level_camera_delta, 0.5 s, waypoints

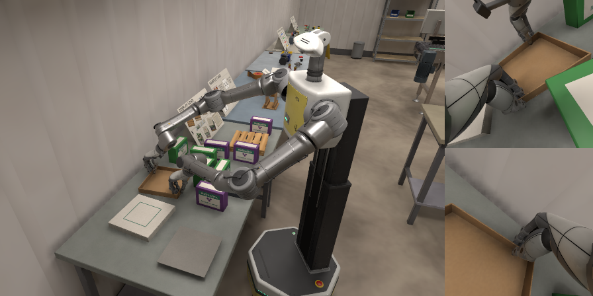R -394 964 1357, 0 100 0, -97 0 25, 1, tips 17 41 135, 25 58 136, 6 58 136, -11 58 132. L -220 964 1185, 0 100 0, 97 0 -24, 0, tips 17 -40 135, 25 -56 136, 7 -57 136, -11 -56 132. Base. Camera 986, 0 51 86, 100 0 0

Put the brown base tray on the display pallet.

R502438502499499500499t505537480i495476490m499491494r500494497 L501439500500500500499t505460480i496521489m499508494r500506497 B500501500
